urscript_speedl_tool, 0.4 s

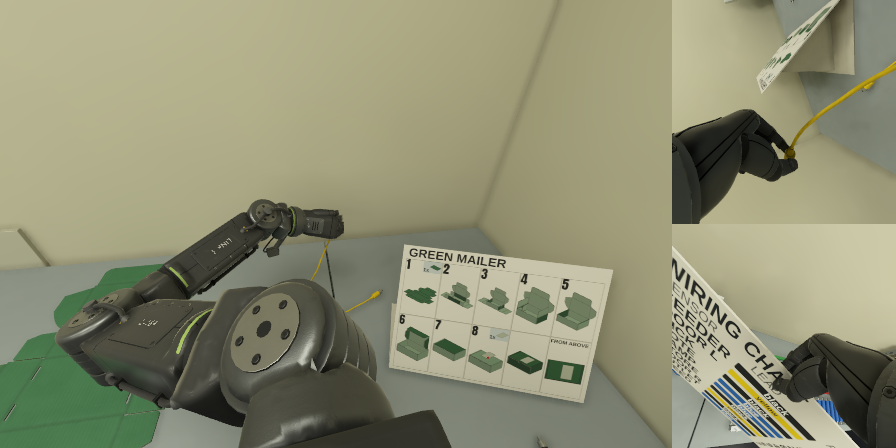R 389 153 -741, -18 98 7, 93 19 -32, 0, tips 12 34 104, 18 43 105, 4 43 104, -10 42 102, -23 42 91. L 0 444 582, 37 44 82, -91 1 40, 2, tips 13 -29 104, 13 -50 105, 5 -38 53, -9 -35 47, -18 -35 43. Base. Head 77 37. Camera 1557, 0 60 80, 100 0 0

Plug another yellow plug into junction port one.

speedl(in_tool([-0.001, 0.000, 0.000, 0.00, 0.00, 0.00]), a=5) # right
rq_move(255) # right
set_thumb([0.000, 0.000, 0.000]) # right
set_index([0.000, 0.000, 0.000]) # right
set_middle([0.000, 0.000, 0.000]) # right
set_ring([0.000, 0.000, 0.000]) # right
set_little([0.000, 0.000, 0.000]) # right
speedl(in_tool([-0.188, 0.058, -0.128, 0.16, -0.37, 0.06]), a=5) # left
rq_move(255) # left
set_thumb([0.000, 0.000, 0.000]) # left
set_index([0.000, 0.000, 0.000]) # left
set_middle([0.000, 0.000, 0.000]) # left
set_ring([0.000, 0.000, 0.000]) # left
set_little([0.000, 0.000, 0.000]) # left
set_base([0.000, 0.000, 0.000])
set_head([0.00, 0.00])
